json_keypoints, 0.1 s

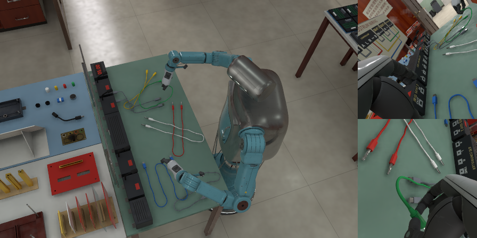R 460 -385 77, 14 -28 -95, 36 91 -21, 2, tips 18 34 106, 19 57 108, 7 45 62. L 422 256 182, 19 -23 -96, -61 73 -30, 96, tips 15 12 123, 21 -106 124, 4 -106 125. Base. Camera 458 981 1795, -4 -54 -84, -100 1 4
{"right": {"points": [442.6, -351.4, 191.5, 455.8, -394.3, 79.7, 463.6, -374.8, 75.2], "thumb": [17.8, 34.4, 105.7], "index": [18.7, 57.1, 107.7], "middle": [6.6, 44.8, 62.3]}, "left": {"points": [398.9, 283.5, 297.0, 386.1, 298.7, 165.2, 457.0, 213.5, 199.6], "thumb": [15.1, 12.0, 123.1], "index": [21.2, -105.7, 124.2], "middle": [4.1, -106.2, 125.3]}, "base": [0.0, 0.0, 0.000]}

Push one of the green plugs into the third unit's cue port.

{"right": {"points": [442.5, -353.0, 191.0, 456.0, -395.0, 78.9, 463.2, -376.8, 74.7], "thumb": [18.3, 40.4, 102.9], "index": [20.2, 50.6, 103.8], "middle": [6.6, 44.1, 62.8]}, "left": {"points": [398.7, 281.7, 297.4, 385.9, 297.2, 165.6, 456.8, 211.9, 199.8]}, "base": [0.9, -29.3, 0.069]}
